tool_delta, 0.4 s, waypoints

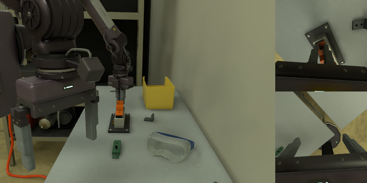R -120 205 347, 0 100 0, -62 0 -78, 110. L -72 371 1030, 0 100 1, 86 0 -51, 13. Base. Camera 460, 1 30 95, 100 -2 0

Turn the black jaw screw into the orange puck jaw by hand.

R500500500500500500500 L499500500501501500494 B500500500
